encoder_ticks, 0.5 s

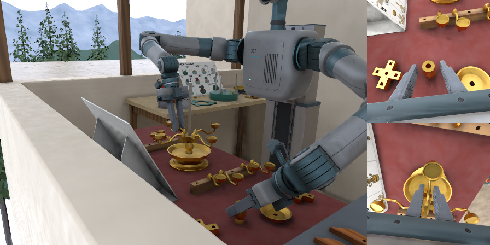R joints 98 36 -108 116 -87 57 -12, 537 -69 130, 1 31 -95, -100 1 -1, 22. L joints 74 54 -95 59 -41 72 -101, 655 389 42, -1 -71 -71, -100 0 1, 56. Torso joints 651. Base. Camera 1184 852 463, -57 -78 -26, -81 59 1
3160,2454,817,3365,1054,2694,1914,22,2885,2665,972,2725,1576,2870,897,56,651,0,0,2048

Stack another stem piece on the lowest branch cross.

3200,2521,848,3333,1142,2761,1801,22,2878,2665,976,2724,1576,2863,889,0,651,0,0,2048
